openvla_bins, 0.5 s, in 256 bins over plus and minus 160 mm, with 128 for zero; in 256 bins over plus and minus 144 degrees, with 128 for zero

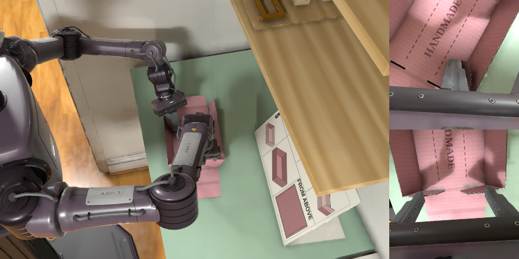R 10 94 1335, -3 35 94, 100 -8 6, 100. L -64 -10 1457, 25 84 48, -86 42 -30, 0. Base. Camera 1215, 1 -58 -81

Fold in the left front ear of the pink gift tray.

128 128 128 128 128 128 236 156 121 120 128 128 129 1 128 128 128
